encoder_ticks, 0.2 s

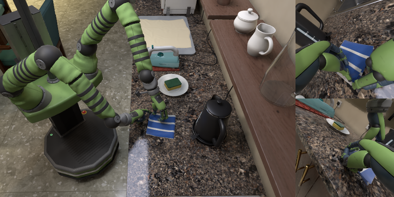R joints -42 58 -28 96 -86 -46 49, 598 166 -9, 5 29 -96, 17 94 29, 0, tips 35 92 108, 30 119 144, 5 30 68. L joints -3 29 -4 112 -73 15 62, 643 245 28, -7 0 -100, -100 0 7, 32, tips 15 -18 147, 23 -65 144, 6 -64 144. Torso joints 480. Camera 1096 -303 991, -45 47 -76, 72 70 1
1569,2714,1728,3143,1064,1521,2604,0,35,92,108,30,119,144,5,30,68,2013,2377,2001,3326,1215,2223,2755,32,15,-18,147,23,-65,144,6,-64,144,480

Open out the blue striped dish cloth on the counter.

1566,2717,1726,3141,1059,1525,2608,0,35,91,108,30,114,145,5,30,68,2007,2381,1992,3327,1203,2216,2769,32,15,-17,147,23,-65,144,7,-64,143,480
